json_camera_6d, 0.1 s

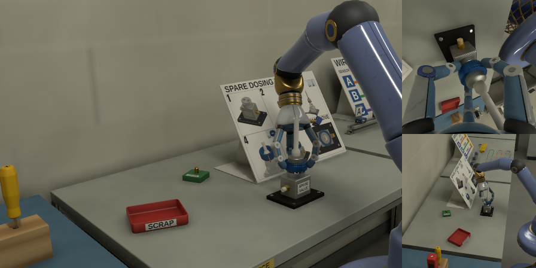R 238 75 1082, 4 98 -19, -3 -19 -98, 48, tips 0 -25 144, 31 16 146, -32 17 146. Camera 443, -4 -97 -25
{"arm": {"position": [0.238, 0.075, 1.082], "rotation": [0.999, -0.041, -0.018, -0.025, -0.189, -0.982], "gripper": 0.048, "thumb": [0.000, -0.025, 0.144], "index": [0.031, 0.016, 0.146], "middle": [-0.032, 0.017, 0.146]}}

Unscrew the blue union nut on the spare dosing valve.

{"arm": {"position": [0.235, 0.074, 1.081], "rotation": [0.960, -0.103, 0.260, 0.234, -0.210, -0.949], "gripper": 0.033, "thumb": [0.000, -0.017, 0.141], "index": [0.008, 0.009, 0.138], "middle": [-0.007, 0.009, 0.138]}}
